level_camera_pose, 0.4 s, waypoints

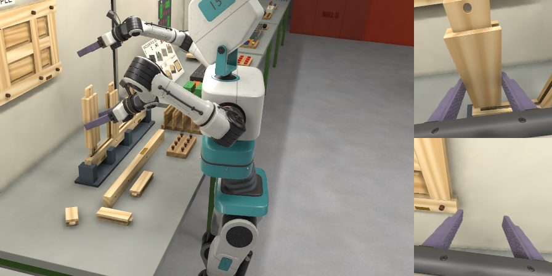R -481 518 1808, -83 50 26, 30 0 95, 82. L -389 697 1484, -84 50 20, 22 -2 97, 70. Base. Camera 939, 3 45 89, 100 -6 0
R380629702417550526530500595082 L403674621416550520522498597070 B500500500

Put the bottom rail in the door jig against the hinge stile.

L403674622416549521524500597060
